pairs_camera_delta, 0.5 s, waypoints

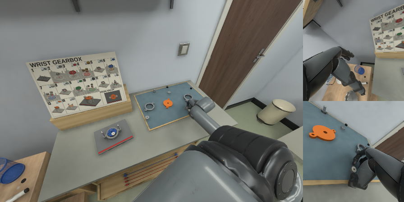R 278 71 764, 1 66 75, 8 -75 66, 13, tips 17 26 108, 26 67 109, 6 44 75, -13 40 66. L -438 35 204, 0 71 71, 88 33 -34, 96, tips 17 13 122, 29 -106 123, 6 -107 125, -18 -107 121. Base. Head -38 45. Camera 601, 0 -71 -71

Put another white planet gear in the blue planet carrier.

R: position x=+0 y=+0 z=+0 rotation rx=+0.5 ry=+0.0 rz=-0.1 grip=-9 thumb thumb_x=+1 thumb_y=+4 thumb_z=+0 index index_x=+0 index_y=-8 index_z=+0 middle middle_x=+0 middle_y=+0 middle_z=-1 ring ring_x=+0 ring_y=+0 ring_z=+0 | L: position x=+0 y=+0 z=+0 rotation rx=+0.1 ry=+0.7 rz=+0.7 | base forward=+0 left=+0 turn_left=+0.0
